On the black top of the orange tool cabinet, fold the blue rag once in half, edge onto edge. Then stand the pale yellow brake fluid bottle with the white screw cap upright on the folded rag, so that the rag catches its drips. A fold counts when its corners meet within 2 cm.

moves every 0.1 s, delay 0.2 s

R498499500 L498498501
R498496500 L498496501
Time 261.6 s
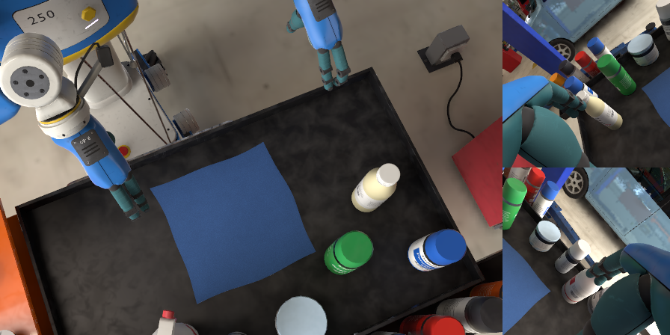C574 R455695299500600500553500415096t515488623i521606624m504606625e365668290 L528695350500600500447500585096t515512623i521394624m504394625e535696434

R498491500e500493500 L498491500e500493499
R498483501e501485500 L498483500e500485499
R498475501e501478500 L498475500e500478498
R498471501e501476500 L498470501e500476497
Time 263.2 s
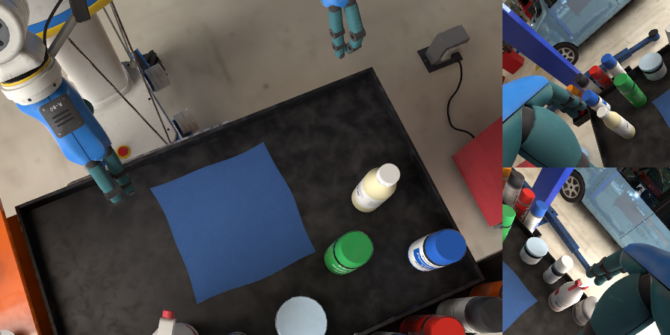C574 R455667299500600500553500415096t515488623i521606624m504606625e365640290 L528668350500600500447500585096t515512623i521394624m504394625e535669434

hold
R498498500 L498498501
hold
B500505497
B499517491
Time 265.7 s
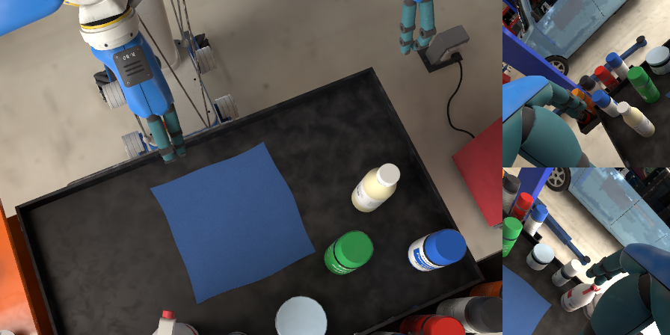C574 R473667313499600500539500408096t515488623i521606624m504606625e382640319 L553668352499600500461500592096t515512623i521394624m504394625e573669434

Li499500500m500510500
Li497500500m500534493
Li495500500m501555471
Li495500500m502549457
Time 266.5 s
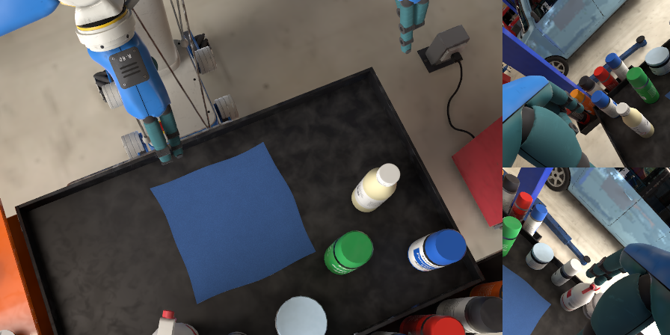C574 R472667313499600500539500408096t515488623i521606624m504606625e382640318 L552668352500600500461500592072t515512623i516395624m506455585e573669434

hold
Rm500499500
Ri498500500m500485500
Ri496500500m500453485
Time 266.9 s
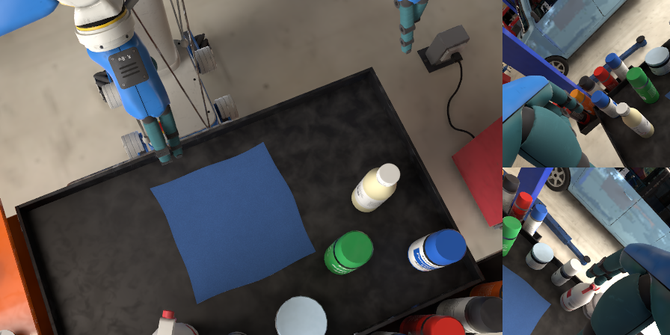C574 R472667313499600500539500408096t515488623i521606624m504606625e382640318 L552668352500600500461500592072t515512623i515395624m506457575e573669434

Ri495500500m501445465
Rm502458453
Ri498500500m502482464
hold
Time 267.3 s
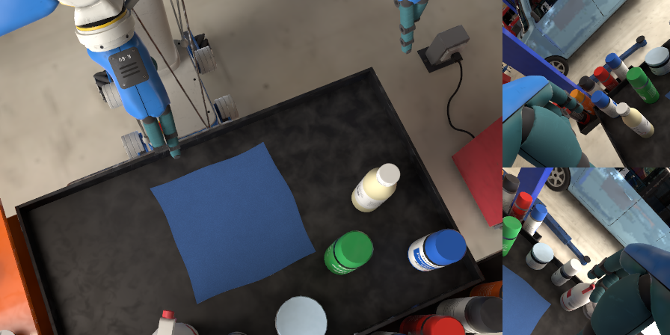C574 R472667313499600500539500408081t515488623i518606624m504562611e382640318 L552668352500600500461500592072t515512623i515395624m506457575e573669434

hold
Rm500499498
hold
Le499489509
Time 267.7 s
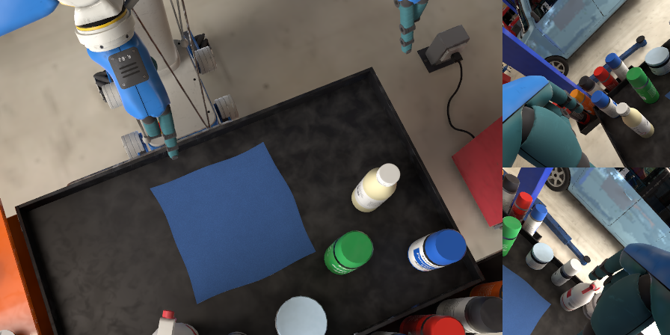C574 R472667313499600500539500408072t515488623i516605624m506544575e382640318 L552668352500600500461500592072t515512623i515395624m506457575e573669434

Le497476518
Le495469524
R498498502 Le494471523
Le493474519
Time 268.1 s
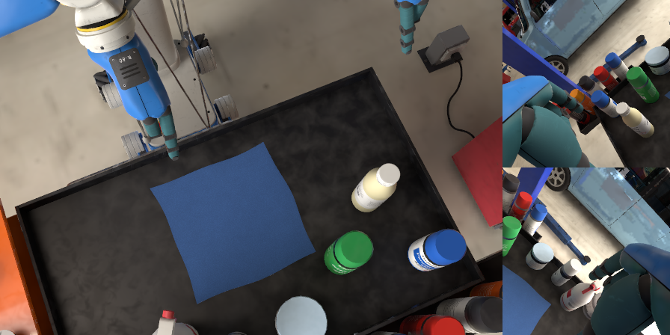C574 R472667313499600500539500408071t515488623i516605624m506543574e382640318 L552668352500600501461499592072t515512623i515395624m506457575e572665438

Le493477516
Le493479513
Le494483510
Le494485508
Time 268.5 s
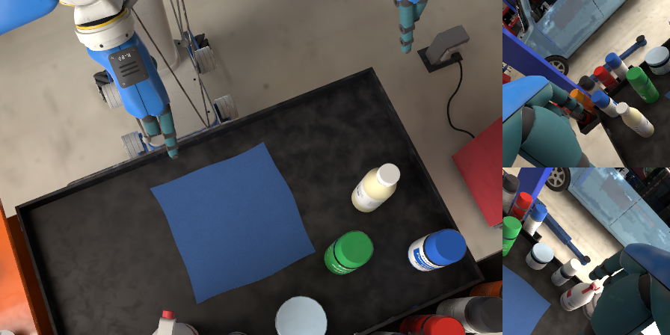C574 R472667313499600500539500408071t515488623i516605624m506543574e382640318 L552668352500600500461500592072t515512623i515395624m506457575e570654446

Le495487507
L499498501e495488507
Le496490504
hold
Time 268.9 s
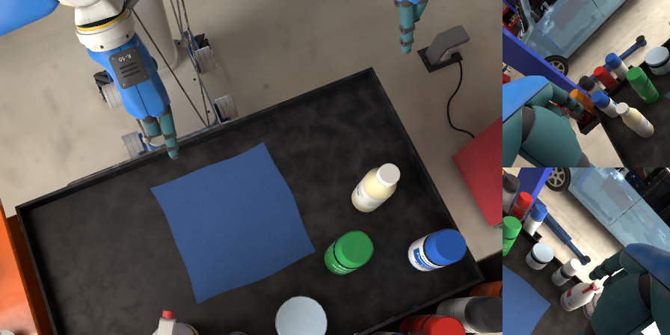C574 R472667313499600500539500408071t515488623i516605624m506543574e382640318 L552668352500600500461499592072t515512623i515395624m506457575e567647450

hold
hold
hold
hold
hold
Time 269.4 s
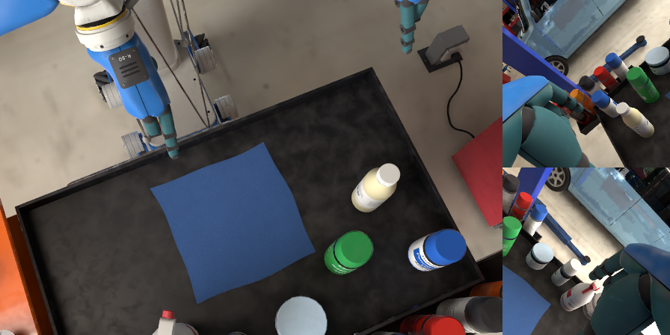C574 R472667313499600500539500408071t515488623i516605624m506543574e382640318 L553668352500600500461500592072t515512623i515395624m506457575e566645451

hold
R499500501
R501502503502501498500
R503505505505502496500
R506508508509503493500e497504499
R509512511512504490500e496505499
R511514515515506488500e495507498
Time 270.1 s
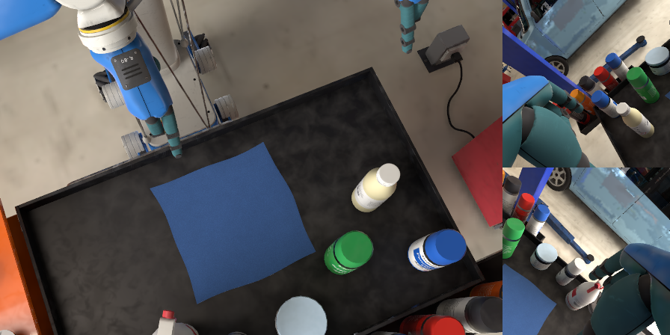C574 R473669314503600504538503407071t515488623i516605624m506543574e382641318 L553668352500600500461500592072t515512623i515395624m506457575e566645451

R512516518519508487500e495510497
R514517522524510485500e494513496
R516516525528513484500e493514496
R517514527532516483500e493515496
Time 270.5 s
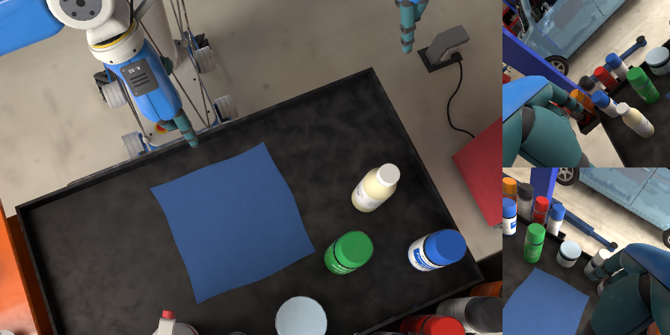C574 R479675321520595525531518407071t515488623i516605624m506543574e381643317 L553668352500600500461500592072t515512623i515395624m506457575e566645451

R517512528536519483500e491515497
R516509528541522484500e490517497
R515506527546525486500e490519497
R515501524550527488500e489520497
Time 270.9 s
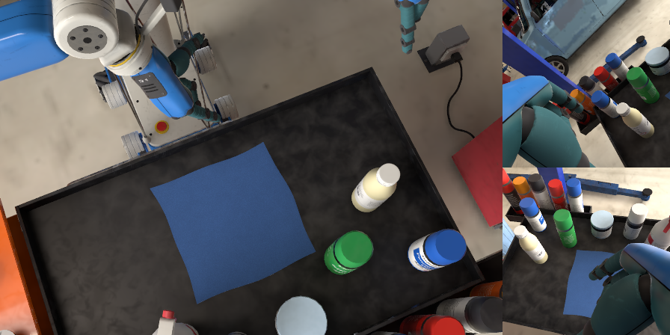C574 R488680333548568555518553417071t515488623i516605624m506543574e378648316 L553668352500600500461500592072t515512623i515395624m506457575e566645451

R514498519554529490500e489520498
R512495512558531492500e488520499
R510494505561532495500e486522499
R508495497565533497500e487522500
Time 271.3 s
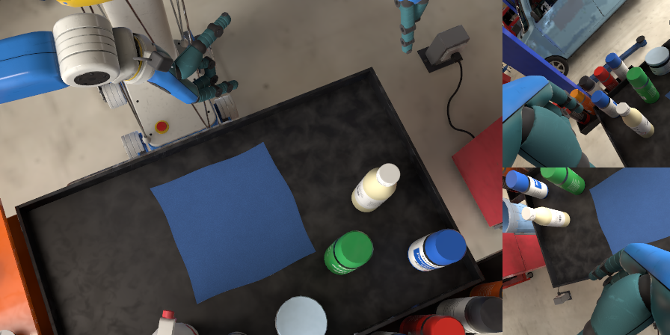C574 R495679342578516560506594466071t515488623i516606624m506543574e374655315 L553668352500600500461500592072t515512623i515395624m506457575e566645451

R505497489567533500500
R502501482569533501500
R499506475570532502500
R495513471571531502500
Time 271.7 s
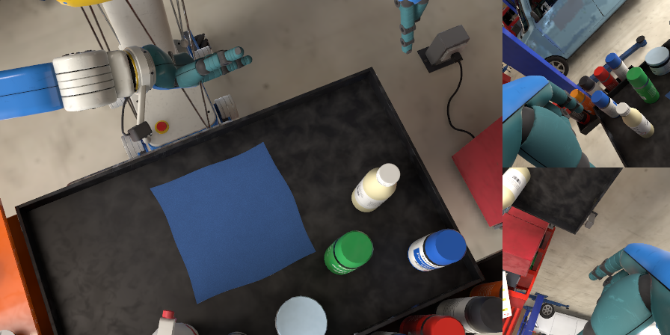C574 R500676338597479514512587548071t515488623i516606624m506543574e369663315 L553668352500600500461500592072t515512623i515395624m506457575e566645451

R492519467571531502500
R488525466570530501500
R484531467568530500500e485520505
R480536469565530498500e487519506
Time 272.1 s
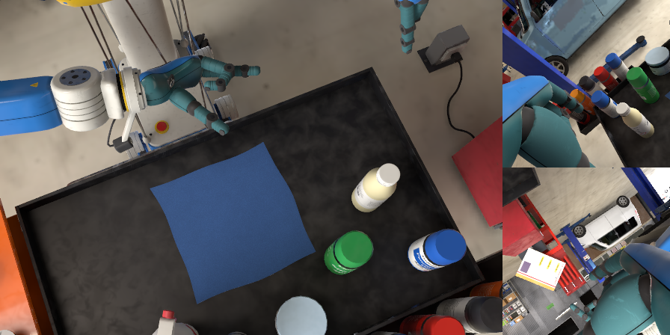C574 R498683323590499457543514589071t515488623i516606624m506543574e363670316 L553668352500600500461500592072t515512623i515395624m506457575e566645451

R477539472562530497500e487514506
R475542474559530496500e488514506
R472543478555530495500e489515507
R471543481549529495500e489514507
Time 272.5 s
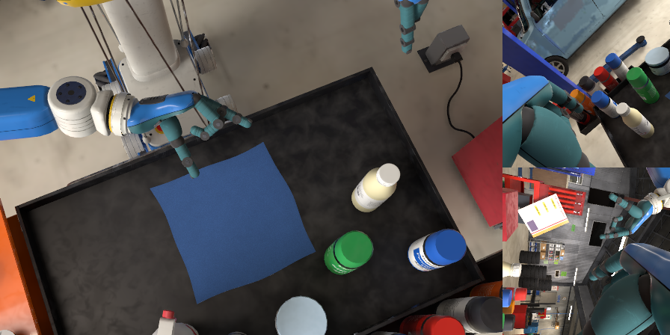C574 R490699310568545443572448545071t515488623i516606624m506543574e358677319 L552668352500600500461500592072t515512623i515395624m506457575e566645451

R470542485544529495500e490511506
R470539490539527496500e492510506
R471535493534526496500e494508505
R473532495529524497500e494506504
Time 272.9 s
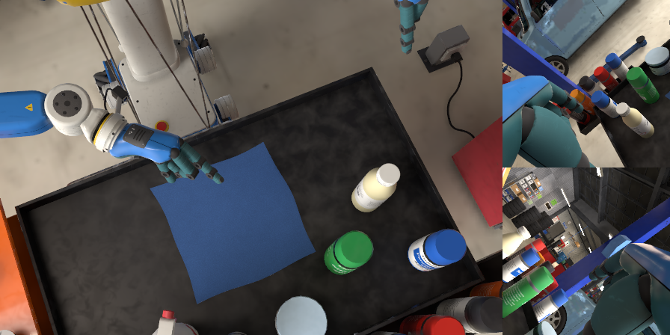C574 R478718304553575460572436474071t515488623i516606624m506543574e353682322 L552668352500600500461500592072t515512623i515395624m506457575e566644451

R475529497524522497500e495504503
R478523499519518498500
R482518500514515499500
R486513501510511499500
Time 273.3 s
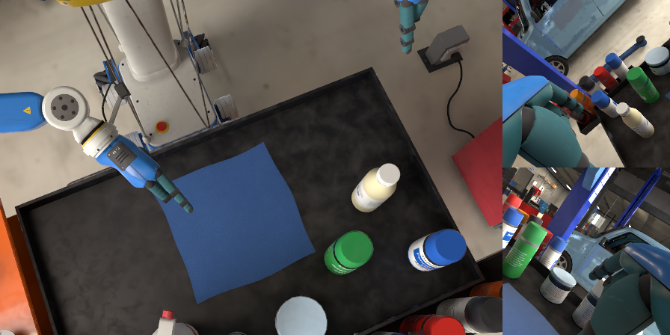C574 R468731302546585476554451431071t515488623i516606624m506543574e350685324 L552668352500600500461500592072t515512623i515395624m506457575e566645451

R491507501506507499500
R495503501503503500500e501497499
Re501495498
hold
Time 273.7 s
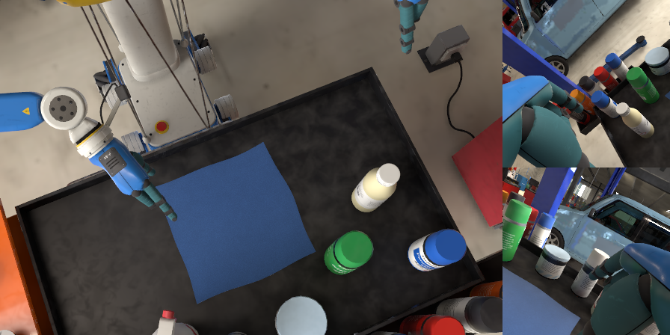C574 R463736302544587481543460419071t515488623i516606624m506543574e348687325 L552668352500600500461500592072t515512623i515395624m506457575e566645451

hold
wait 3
R499498501
R499497502
hold
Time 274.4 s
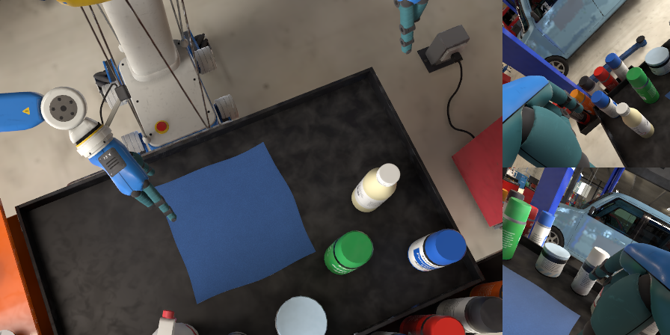C574 R463737302544588481543461419071t515488623i516606624m506543574e349686325 L552668352500600500461500592072t515512623i515395624m506457575e566645451

hold
hold
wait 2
R499500502t500510501i500490501 L495506496498500500500t500490502i500516502
R500502503t500512501i500489501 L490514491497501501500t500488502i500517502
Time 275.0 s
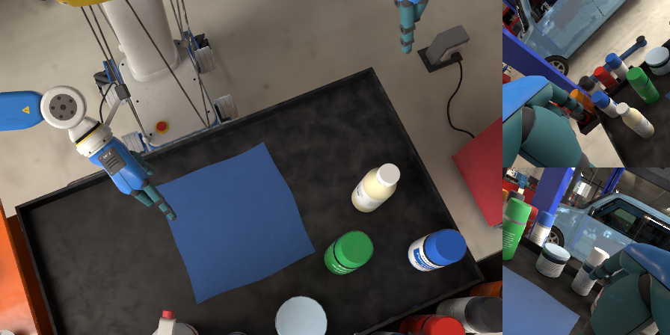C574 R463736303544588481543461419071t515488623i516606624m506543574e349686325 L552668352500600500461500592072t515512623i515395624m506457575e566645451

R500504505500500499500t500514501i500486501 L485525483495502502500t500487501i500515501
R500505505t500512500i500487500 L481532477493502502500t500490500i500511500
R501506506t500513500i500487500 L478539473492503502500t500491500i500510500e504505486
R501507507500500499500t500513500i500488500 L476540473491503502500t500490500i500511500e505508483
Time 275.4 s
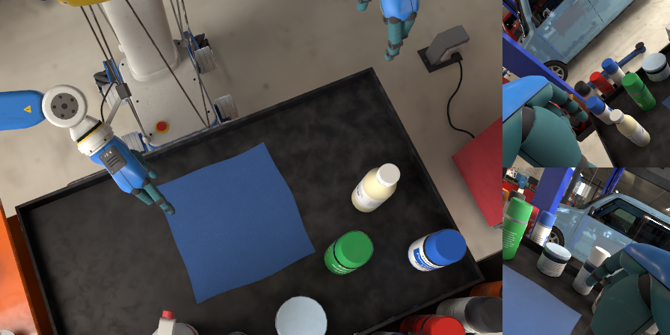C574 R463738304544588481543461419051t515501624i516592625m506543574e349687325 L549675347498600495462504592050t515499625i515412626m506457575e567646450

R501508508499500499500t500512500i500488500 L475541473491503502500t500490500i500511500e506511480
R500509508499500499500t500510500i500488500 L474542475491503503500t500491500i500512500
R501509508t500509500i500490500 L473542478491503503500t500491500i500506500
R501509509500500499500t500509500i500495500 L472542481491502503500t500491500i500505500
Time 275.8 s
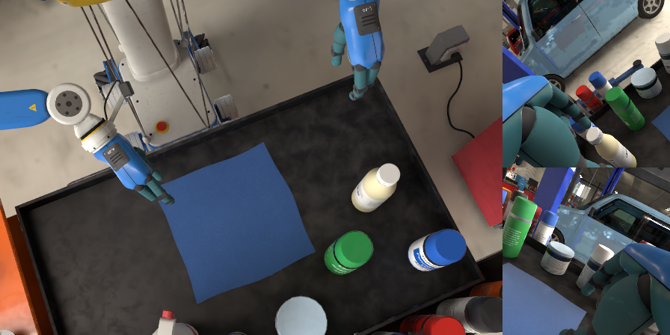C574 R463741306545587480543460419028t515516624i516576625m506543574e349691325 L539691335495599484465513593031t515488625i515426626m506457575e569649443

R501509509499499498500t500499500i499499500 L470543484490502502500t500490499
R501509508t501508498i501489497m500500499 L468543486490503502500t500493498i501512497m500500499
R501509509t500503500i500498500m500501500 L466544490490503503500t500496500i500501500m500499500
R501509509500500499500t501512498i501491498m500500499 L465543492490503503500t501492499i501508498m500500499
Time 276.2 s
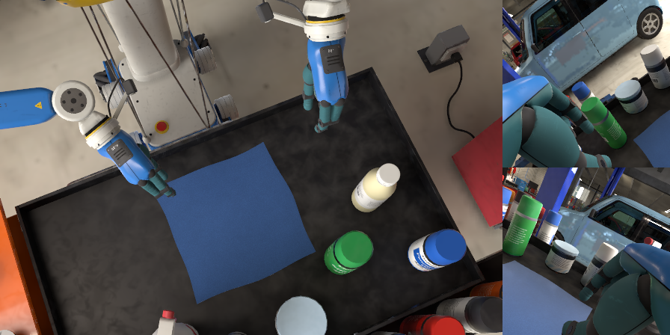C574 R464745309547586480542458420018t515523625i515569625m506543574e350695326 L528708327491596473468523592017t515477625i515432626m506457574e571657434

R501509509t499500501i499504502m500500501 L466542495490503502500t501483496i502514495m500500497
R501509508499500499500i499503501 L467542497491503502500t499500500i499497500m500500501
R501509509499500499500i499505501 L468542500491503502500t499506501m500500501e495550486
R501509509499500498500 L470540503492502502500e493546489
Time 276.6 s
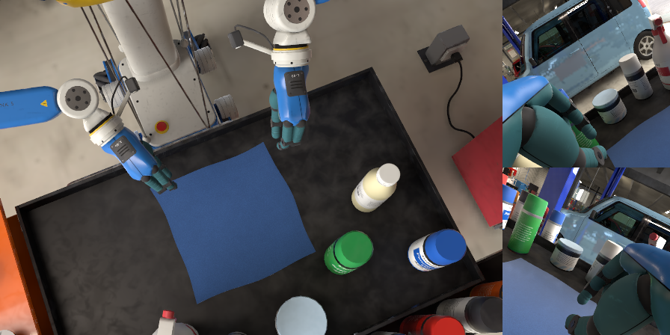C574 R465749312548586480542458420009t516530624i516564625m506543574e350700327 L515726323486591462470533590000t516465622i517445622m506457572e572673425

R501508508t500499500 L472537507494501502500
R501508508 L473535509495501501500
R501506506 L476534511496501501500
R500505505500500499500 L478531513496501501500
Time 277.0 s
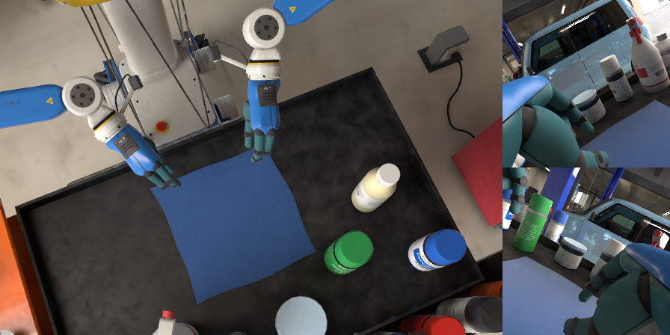C574 R466753315549584479541456420013t515527625i515567625m506543575e351705329 L503742324482587454472540587013t515474624i515434625m506457574e570691420

R500503504 L482526512
R500502504 L486519509498500501500e492520501
R500501503 L492510505
L496504503499500500500
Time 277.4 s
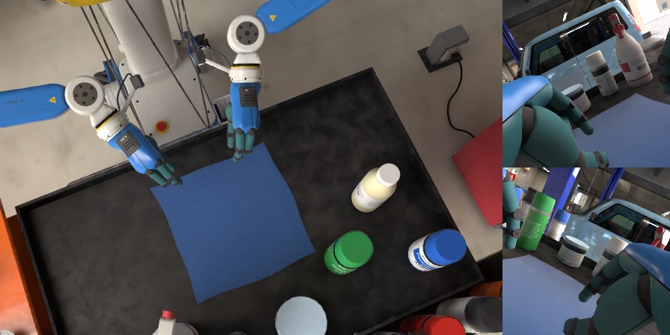C574 R466755317550584479541456420013t515527624i515567625m506543575e351707330 L495753328481585450472544585014t515474624i515434625m506457574e565706421

hold
L500498501
hold
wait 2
L500497501
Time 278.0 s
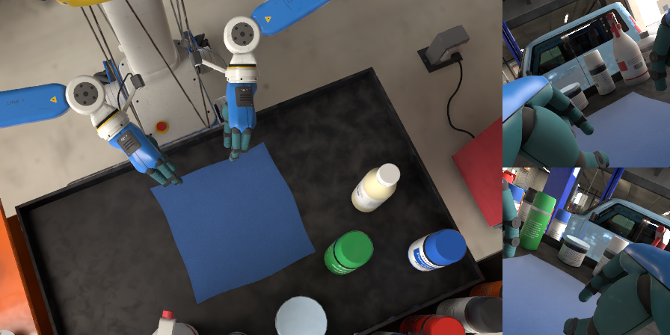C574 R466756317550584479541456420013t515527624i515567625m506543575e351708330 L494755329480584449472545585014t515474624i515434625m506457574e564709421

hold
hold
hold
R504503498e506501497 L501503497
R509508495e510504496 L501509492
